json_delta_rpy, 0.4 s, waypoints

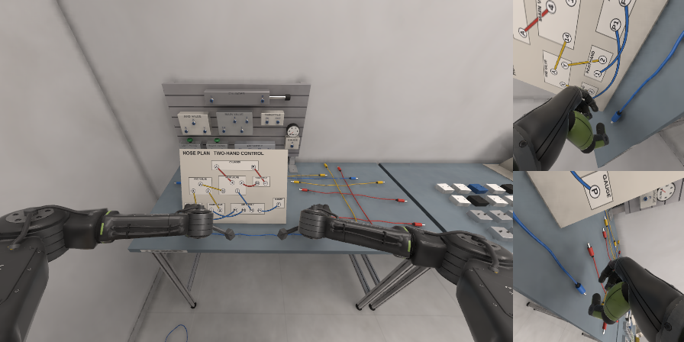R 486 -245 903, 0 -57 -82, 100 0 0, 12, tips 17 28 107, 18 66 108, 6 43 74, -10 40 66, -21 39 60. L 489 244 902, 1 57 -82, -100 2 0, 13, tips 17 -27 106, 18 -67 108, 6 -43 74, -10 -40 67, -21 -39 59. Base. Head 0 37. Camera 111 0 1449, 80 0 -61, 0 -100 0

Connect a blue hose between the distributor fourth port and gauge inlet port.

{"right": {"position": {"x": -0.2, "y": -12.6, "z": -44.0}, "rotation": {"roll": -10.2, "pitch": 0.3, "yaw": -0.1}, "thumb": {"thumb_x": 0.0, "thumb_y": -0.1, "thumb_z": 0.0}, "index": {"index_x": 0.0, "index_y": 0.1, "index_z": 0.1}, "middle": {"middle_x": 0.0, "middle_y": -0.1, "middle_z": -0.7}, "ring": {"ring_x": 0.0, "ring_y": 0.0, "ring_z": -0.7}, "little": {"little_x": 1.0, "little_y": -0.1, "little_z": -0.8}}, "left": {"position": {"x": 1.7, "y": 12.2, "z": -46.0}, "rotation": {"roll": 10.1, "pitch": -0.4, "yaw": -0.3}, "thumb": {"thumb_x": 0.1, "thumb_y": 0.0, "thumb_z": 0.0}, "index": {"index_x": -0.6, "index_y": 0.1, "index_z": -0.8}, "middle": {"middle_x": 0.5, "middle_y": 0.0, "middle_z": -0.4}, "ring": {"ring_x": 0.1, "ring_y": -0.2, "ring_z": -0.3}, "little": {"little_x": 0.1, "little_y": 0.0, "little_z": -0.1}}}
